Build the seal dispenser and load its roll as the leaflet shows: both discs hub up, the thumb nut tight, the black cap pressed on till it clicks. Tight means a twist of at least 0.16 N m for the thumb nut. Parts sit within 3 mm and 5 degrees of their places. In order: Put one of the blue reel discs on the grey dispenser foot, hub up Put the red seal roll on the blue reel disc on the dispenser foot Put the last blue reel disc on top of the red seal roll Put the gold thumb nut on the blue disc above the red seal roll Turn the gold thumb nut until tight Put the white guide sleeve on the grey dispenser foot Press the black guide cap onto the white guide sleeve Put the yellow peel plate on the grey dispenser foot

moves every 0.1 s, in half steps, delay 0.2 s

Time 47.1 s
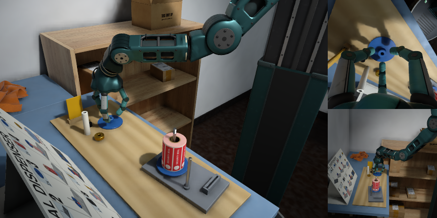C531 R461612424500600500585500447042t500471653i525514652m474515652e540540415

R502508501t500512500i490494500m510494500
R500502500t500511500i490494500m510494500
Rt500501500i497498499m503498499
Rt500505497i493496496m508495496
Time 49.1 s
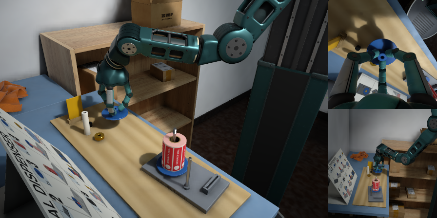C531 R469599415499600500585501447018t500483651i514508651m485509651e552547411

R575448423
R575450421
R573450420
R571450420
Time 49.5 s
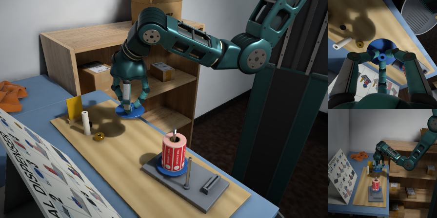C531 R483589401499600500585501447018t500483651i514508651m485509651e559551407

R571454420
R575460423i486491492m515490491
R574474425i486491492m515490491
R568490431i486491492m515490491
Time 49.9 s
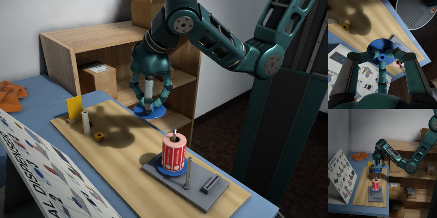C531 R500577383499600500585501447018t500483651i514508651m485509651e566552401

R547512452i486491492m515490491
R525524474i486491492m515490491
R509520490i486491492m515490491
Ri486491492m515490491
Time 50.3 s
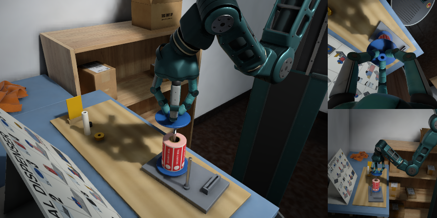C531 R512577371499600500585501447017t500483651i514508651m485509651e571553398

Ri486490492m515490491
Ri487490492m515490491
R500500500i487490492m515490491
Ri487490492m515489491
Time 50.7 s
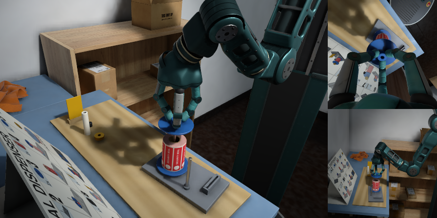C531 R512579370500600500585500447017t500483651i514508651m485509651e571553399

Ri487490492m515489491
Ri487490492m514489491
Ri487490492m514489491
Ri487490492m514489491
Ri487490492m514489491
R500506500i487490492m514489491
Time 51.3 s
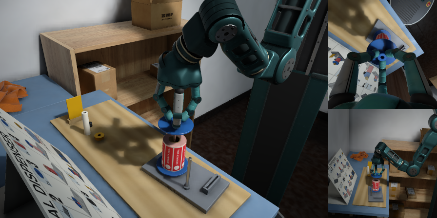C531 R512579370500600500585500447017t500483651i514508651m485509651e571553399

R498510499i487490492m514489491
R497514501i487490492m514489491
R497512501i487490492m514489491
R500512500i487490492m514489491
R500512500i487490492m514489491
